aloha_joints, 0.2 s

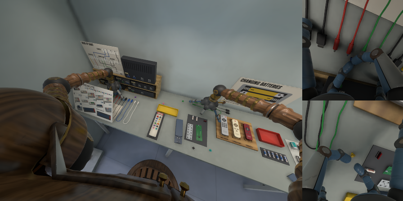R joints 41 79 -110 82 81 -69 -109, 740 -256 40, 0 1 -100, -90 44 0, 17, tips 0 -19 163, 144 0 159, 0 18 163, -146 0 158. L joints 66 77 -110 66 86 -66 -21, 678 638 11, 0 0 -100, -91 42 0, 1, tips 0 10 163, 131 0 168, 0 -11 163, -134 0 168. Torso joints 401. Base. Head 20 52. Camera 109 28 838, 58 21 -79, 34 -94 0
[1.149, 1.349, -1.927, 1.160, 1.497, -1.151, -0.368, 0.00, 0.000, 0.010, 0.163, 0.131, 0.000, 0.168, 0.000, -0.011, 0.163, -0.134, 0.000, 0.168, 0.721, 1.377, -1.917, 1.438, 1.416, -1.198, -1.903, 0.09, 0.000, -0.019, 0.163, 0.144, 0.000, 0.159, 0.000, 0.018, 0.163, -0.146, 0.000, 0.158, 0.401, 0.000, 0.000, 0.000, 0.349, 0.900]

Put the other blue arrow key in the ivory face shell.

[1.149, 1.349, -1.927, 1.159, 1.497, -1.151, -0.369, 0.00, 0.000, 0.006, 0.160, 0.124, 0.000, 0.173, 0.000, -0.006, 0.160, -0.131, 0.000, 0.169, 0.721, 1.377, -1.917, 1.438, 1.416, -1.198, -1.903, 0.09, 0.000, -0.019, 0.163, 0.146, 0.000, 0.158, 0.000, 0.018, 0.163, -0.146, 0.000, 0.158, 0.401, 0.000, 0.000, 0.000, 0.347, 0.900]
